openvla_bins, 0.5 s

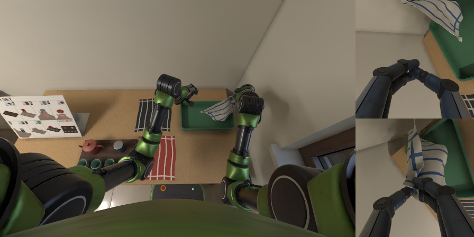R 309 -113 761, -1 0 100, -44 90 -1, 0, tips 0 -3 146, 12 3 147, -12 4 147. L 88 -140 739, 66 -27 70, -37 69 62, 0, tips 0 -1 139, 12 -1 143, -12 -1 143. Base. Camera 1655, 0 -48 -88

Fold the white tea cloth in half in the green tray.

135 123 122 118 130 118 0 128 128 128 128 128 128 128 128 128 126 138 132 114 139 116 0 128 128 128 128 128 128 128 128 128 128 128 128
